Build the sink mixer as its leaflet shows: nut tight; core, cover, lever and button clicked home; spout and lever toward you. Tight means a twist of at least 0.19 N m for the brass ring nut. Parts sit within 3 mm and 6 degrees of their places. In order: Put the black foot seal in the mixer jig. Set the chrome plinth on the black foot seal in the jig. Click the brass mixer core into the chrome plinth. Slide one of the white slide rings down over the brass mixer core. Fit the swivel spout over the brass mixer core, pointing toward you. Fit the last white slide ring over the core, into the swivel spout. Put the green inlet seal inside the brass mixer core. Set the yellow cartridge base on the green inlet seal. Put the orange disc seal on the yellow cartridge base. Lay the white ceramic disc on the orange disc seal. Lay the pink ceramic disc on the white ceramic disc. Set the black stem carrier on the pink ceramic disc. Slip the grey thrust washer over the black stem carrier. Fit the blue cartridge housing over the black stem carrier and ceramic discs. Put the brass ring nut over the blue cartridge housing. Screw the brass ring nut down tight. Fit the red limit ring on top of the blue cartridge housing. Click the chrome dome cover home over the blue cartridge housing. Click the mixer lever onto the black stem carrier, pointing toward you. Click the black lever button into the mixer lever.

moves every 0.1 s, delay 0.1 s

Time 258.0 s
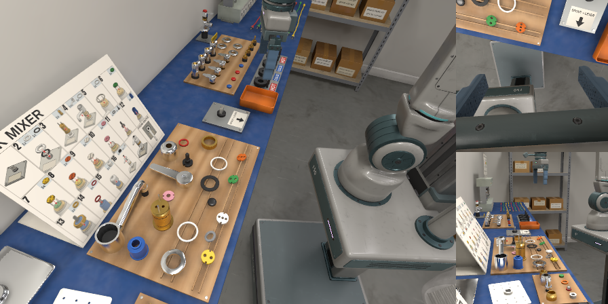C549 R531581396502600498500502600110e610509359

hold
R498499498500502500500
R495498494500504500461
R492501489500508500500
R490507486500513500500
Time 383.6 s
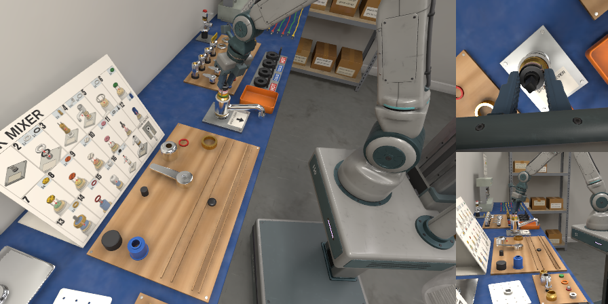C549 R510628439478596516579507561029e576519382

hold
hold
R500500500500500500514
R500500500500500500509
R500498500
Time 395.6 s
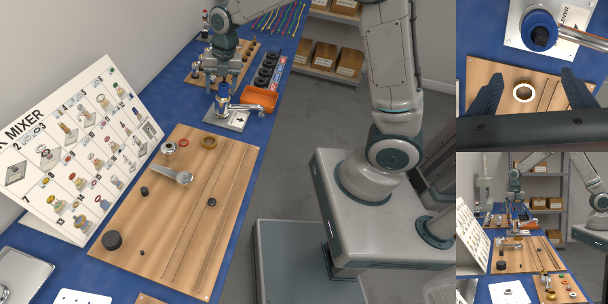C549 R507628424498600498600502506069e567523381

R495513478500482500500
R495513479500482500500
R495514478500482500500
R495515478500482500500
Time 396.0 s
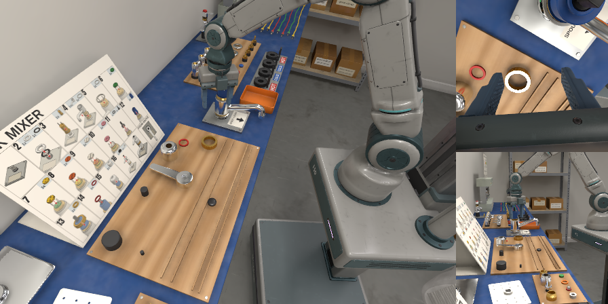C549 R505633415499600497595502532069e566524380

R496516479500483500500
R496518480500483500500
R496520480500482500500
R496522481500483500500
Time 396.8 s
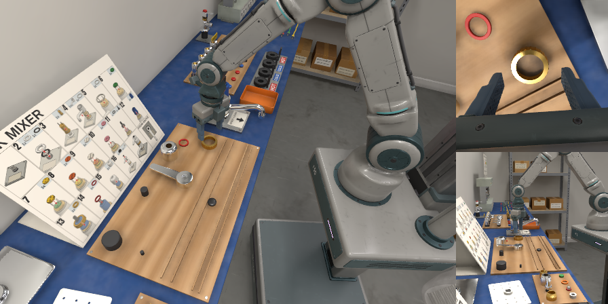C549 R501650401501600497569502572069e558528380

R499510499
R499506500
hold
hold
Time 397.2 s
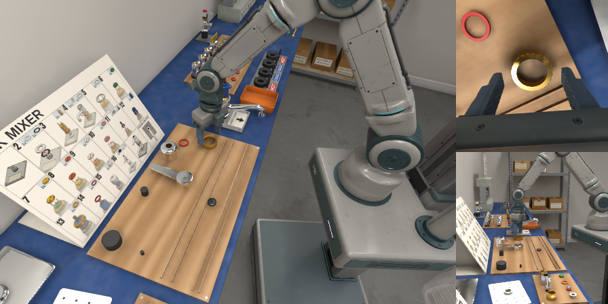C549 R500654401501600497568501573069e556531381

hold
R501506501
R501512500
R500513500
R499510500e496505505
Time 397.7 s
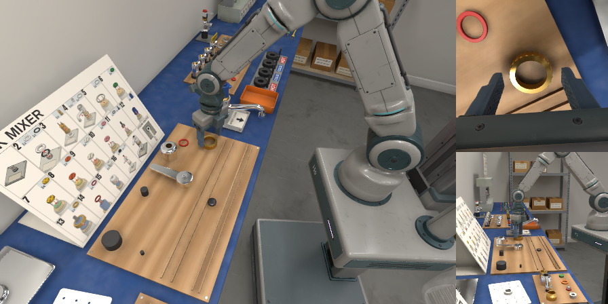C549 R501657401501600497568501573069e554532381

R500507500
R500505500
hold
hold
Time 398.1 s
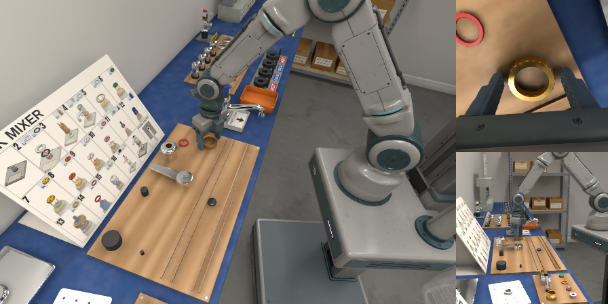C549 R500660401501600497568501573069e553534383

R500500500500499500478
hold
hold
hold
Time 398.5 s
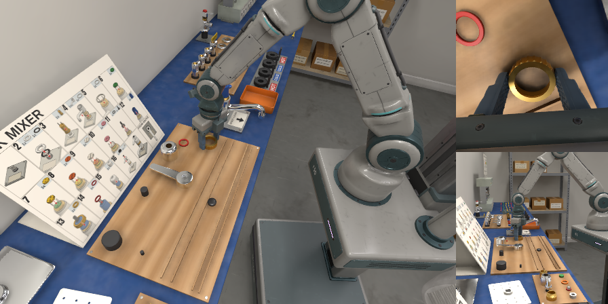C549 R500660401501600497568501574053e553534383

R500498501
R500492501500500500492
R500483501
R501470504
R502459509
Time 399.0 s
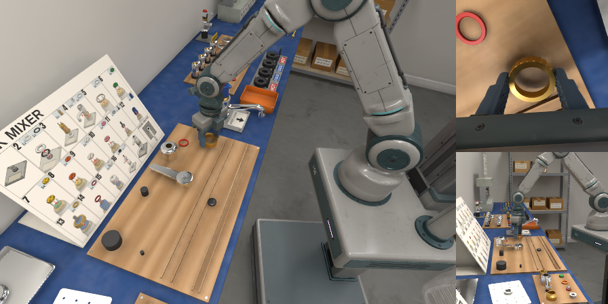C549 R500657401501600497568502574053e555532382

R504453517
R505453523
R506456528
R507459531
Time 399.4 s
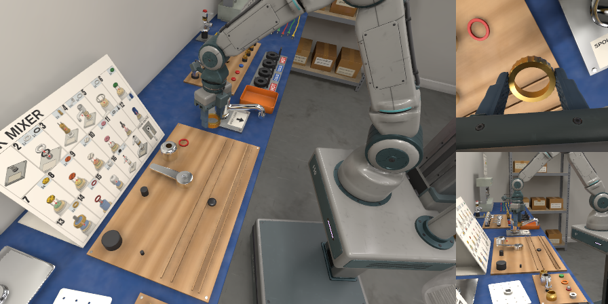C549 R502638407501600497568502574053e565525381

R508461534
R508463537
R509468541
R510475543
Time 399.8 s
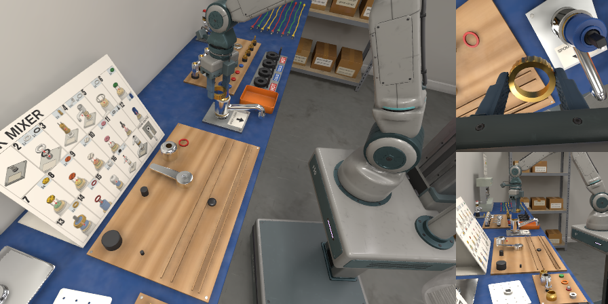C549 R506621422501600497568502574053e572521383

R509494539
R507513531
R503522518
R501520506
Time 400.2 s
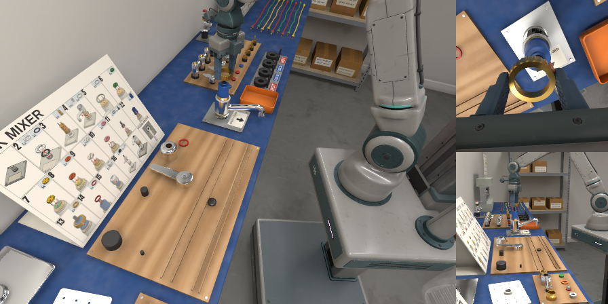C549 R510618438501600497568502574053e572523389

R500514499
R500509499
R500505500
hold
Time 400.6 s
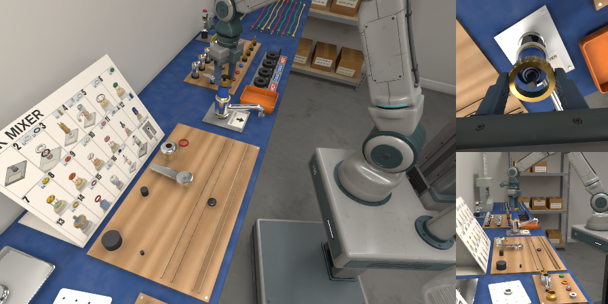C549 R510624440501600497568501574053e570525391

hold
hold
R500500500
R499503500500501500500
R499505500
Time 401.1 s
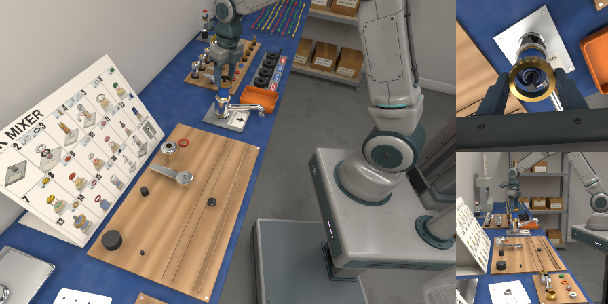C549 R510625440501600497568501574053e570525391

R500505500
R500504500
R500505500
R500505499
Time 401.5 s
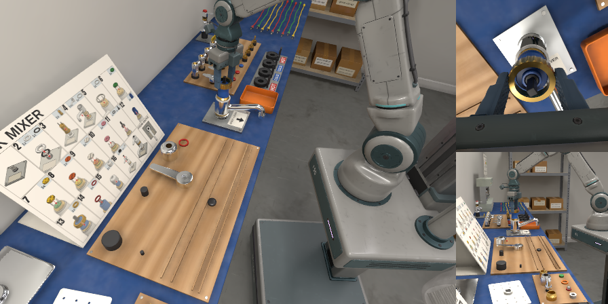C549 R510627440501600497568501573053e569526392

R501505499
R501505500
R500505500
R500505500
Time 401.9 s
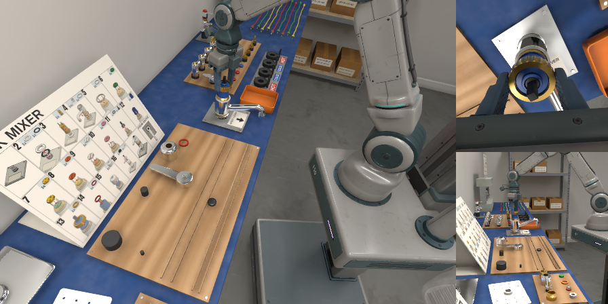C549 R510630439501600497568501573053e568527392

R500505500
R500506500
R500506500
R500505500
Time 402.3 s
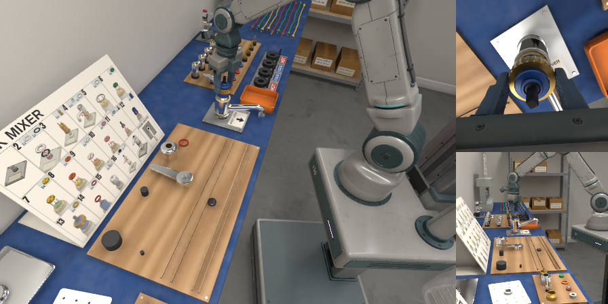C549 R510632439501600497568501573053e568527393

R500504500
R501505500
R501505500
R500505500
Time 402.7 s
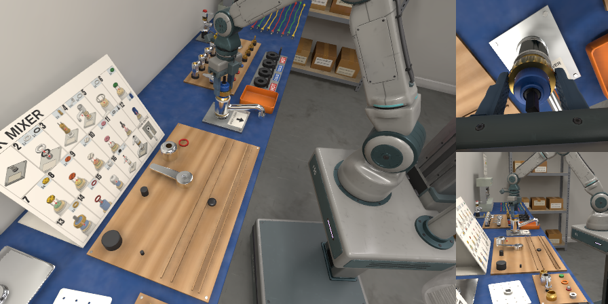C549 R510634439501600497568501573053e567528393

R500505500
R500505500
R500505500
hold
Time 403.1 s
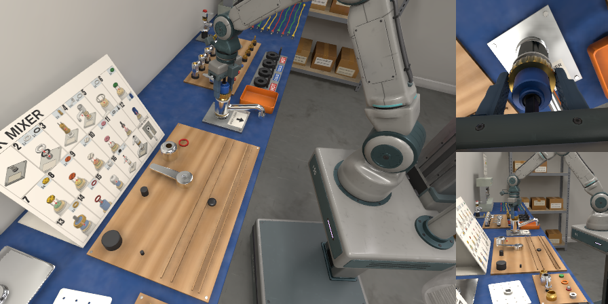C549 R510637439501600497568501573053e566529394

R500501500
hold
hold
R500501500500508501500
R500501500500518500500e499499499
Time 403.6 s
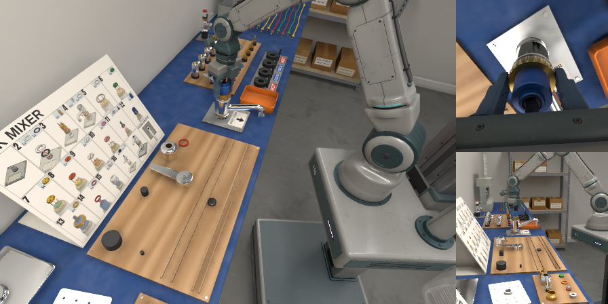C549 R510637439501600497569502572053e566529394

R500500500500532500500
R500500500500542500500
R500500500500547500500
R500500500500548500500
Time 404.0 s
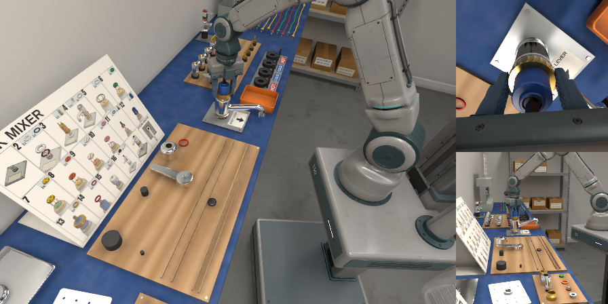C549 R510637438499600497596502529053e564529392

R500500500500548500500
R500500500500548500500
R500500500500548500500
R500500500500548500500
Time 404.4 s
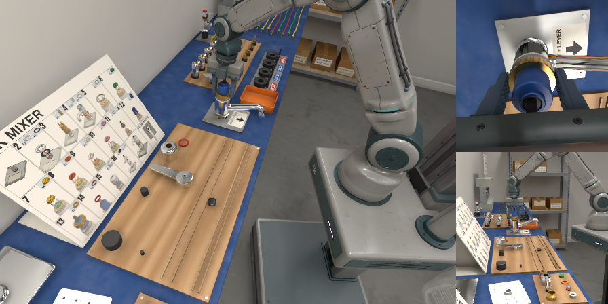C549 R510638436497600498591502459053e560529387

R500500500500548500500
R500500500500548500500
R500500500500548500500
R500500500500548500500e492503491
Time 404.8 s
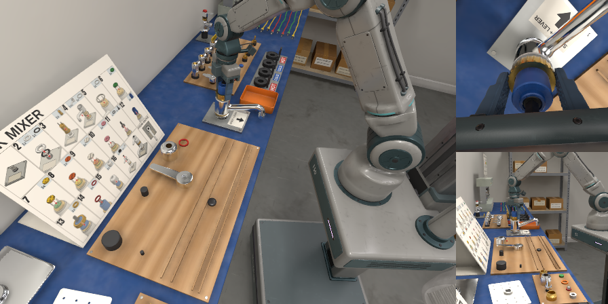C549 R508638436497600500541501409053e556530382

R500500500500548500500
R500500500500547500500
R500500500500540499500
R500500500500530499500
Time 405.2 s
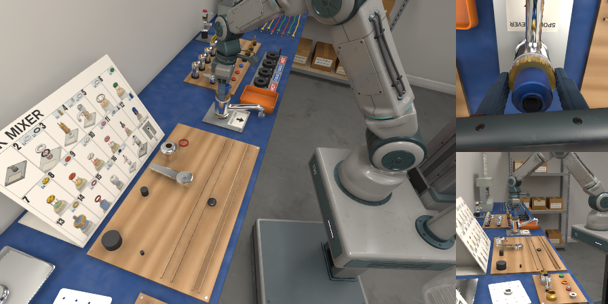C549 R506638436498600502467502406053e552532377

R500500500500517500500
hold
hold
R500500500500500500514
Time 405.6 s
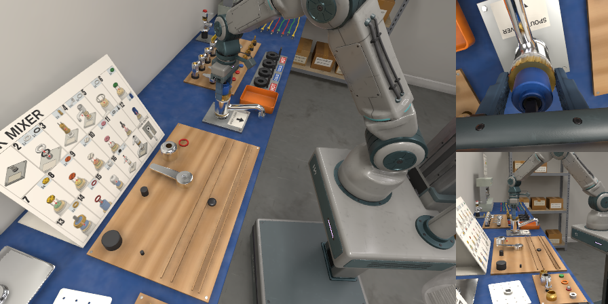C549 R506638436499600503453502412053e551533376

R500500500500500500510
hold
hold
R500500500500498500500
R500501500500491500500
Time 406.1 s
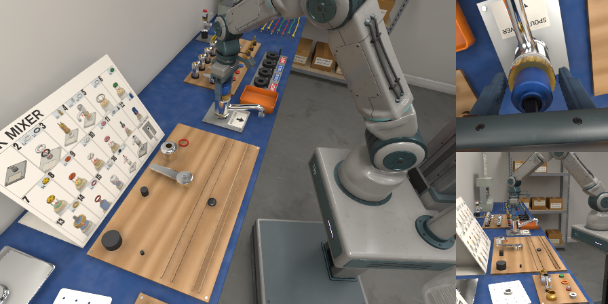C549 R506638436499600503453502412063e551533376

R500501501500482500500
R500500501500468500500
R500500500500455500500
R500500500500449500500
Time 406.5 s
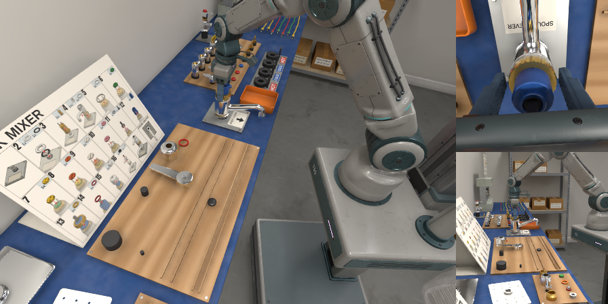C549 R506638436498600502479502402063e552532378

R500500500500448500500
R500500500500448500500
R500499500500448500500
R500499500500448500500
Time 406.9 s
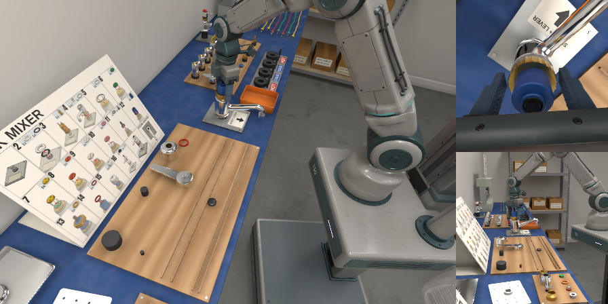C549 R508638436497600500553502415063e556530383

R500500500500448500500e512498515
R500500499500449500500
R500500500500449500500
R500500500500448500500
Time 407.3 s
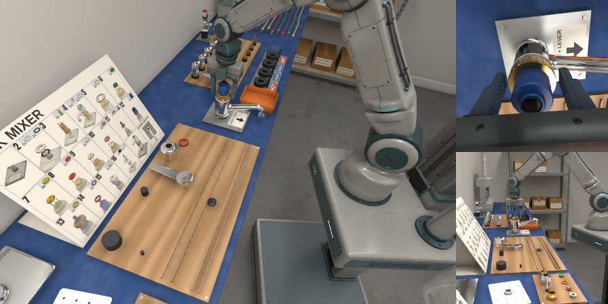C549 R510638437498600499597502477063e561529388

R500500500500448500500
R500500500500448500500
R500500500500448500500
R500500500500448499500
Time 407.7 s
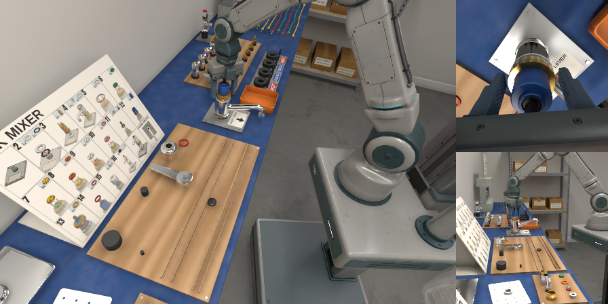C549 R510638439499600498585502552063e565529393

R500500500500448499500
R500500500500448500500
R500500500500449500500
R501500500500449500500
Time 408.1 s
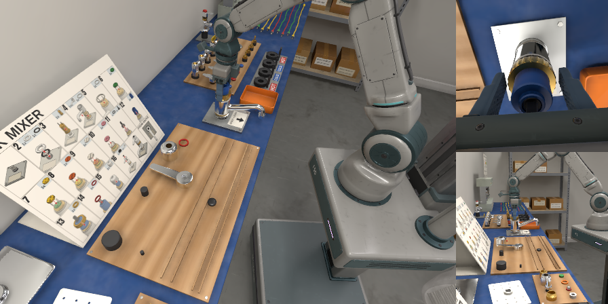C549 R509638440502600498524501597063e569529398

R500500500500448500500
R500500500500448500500e510503516
R500500500500448500500
R500500500500448500500
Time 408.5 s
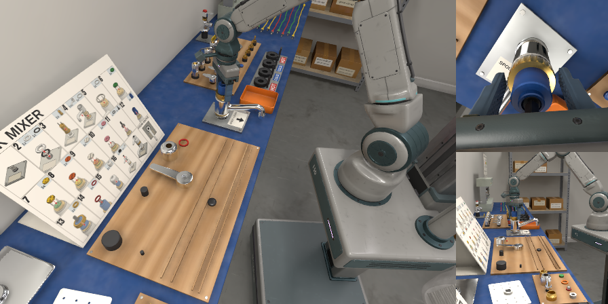C549 R507638441503600500449501586063e573530403

R500500500500448500500
R500500500500448500500
R500500500500448500500
R500500500500449500500
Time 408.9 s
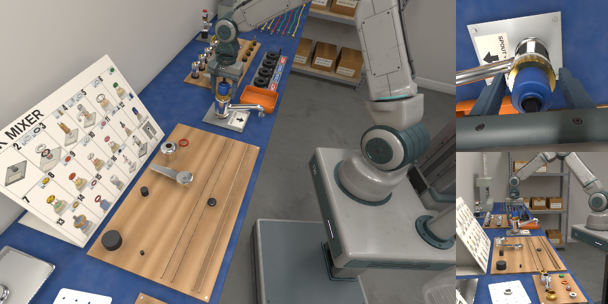C549 R505638440502600502403502526063e577532409

R500500500500450500500
R500500500500458500500
R500500500500469500500
R500500500500483500500
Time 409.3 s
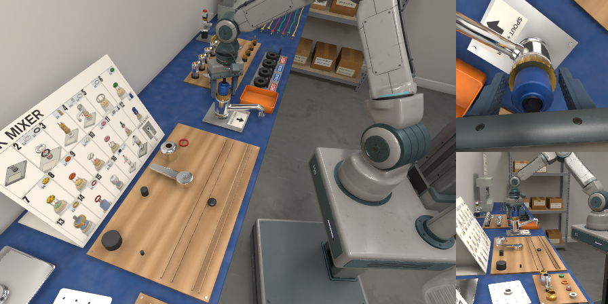C549 R505638438500600503410502456063e580534414

hold
hold
R500500499500500500487
hold
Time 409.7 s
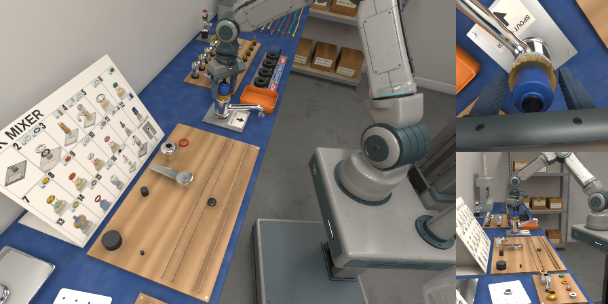C549 R505638438500600503418502443063e581535415

hold
hold
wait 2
R501499500500509500500
R501499500500519500500
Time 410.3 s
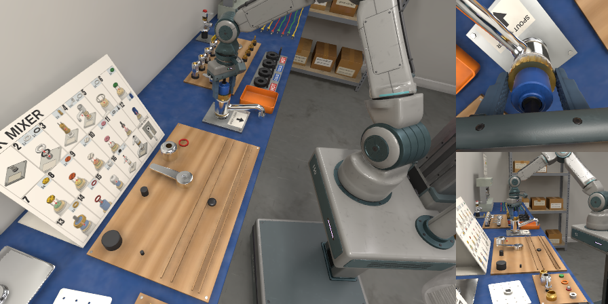C549 R505638437500600503417502444054e581535415

R501499500500533500500
R501500500500545500500
R501499500500551500500e493495488
R500499500500553500500
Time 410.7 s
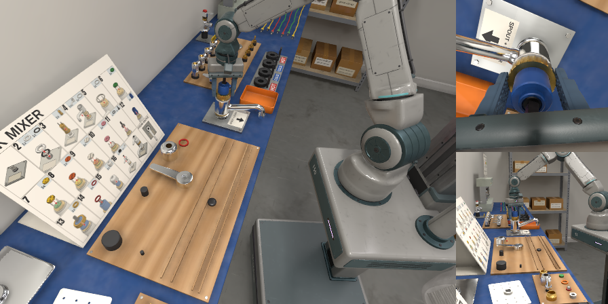C549 R505638439501600502400502494054e578533412

R500499500500553500500
R500499500500552500500
R500499500500552500500
R500499500500552500500
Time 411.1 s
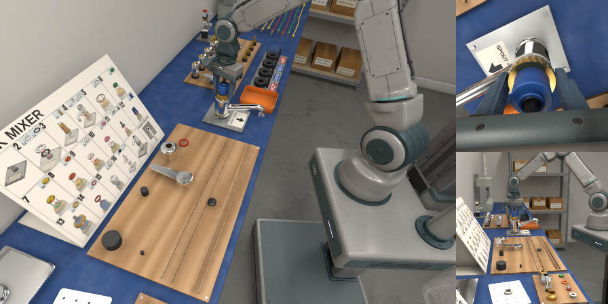C549 R506638440503600500425502567054e575531406

R500499500500552500500
R500499500500552500500
R500499500500552500500
R500499500500552500500
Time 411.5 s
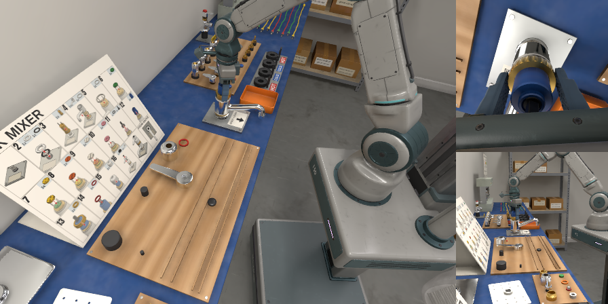C549 R508638441502600498494502600054e571530400

R500499500500552500500
R500499500500551500500
R500499500500551500500e493500491
R500499500500552500500
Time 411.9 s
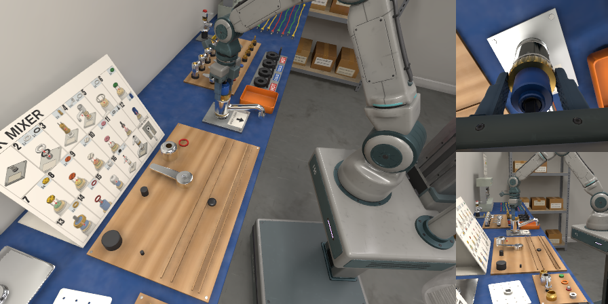C549 R510638439500600498565502576054e567529395

R500499500500552500500
R500499500500552500500
R500499500500552500500
R500499500500552500500
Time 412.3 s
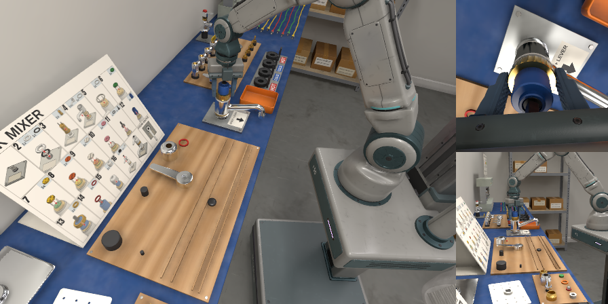C549 R510638437498600498600502508054e563529390

R500499500500552500500
R500499500500552500500
R500499500500552500500
R500499500500552500500
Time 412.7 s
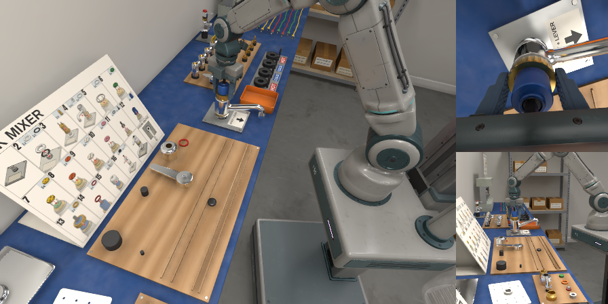C549 R509638436497600499577502436054e559530385

R500499500500552500500
R500498500500552500500e493502491
R500498500500552500500
R500498500500550500500
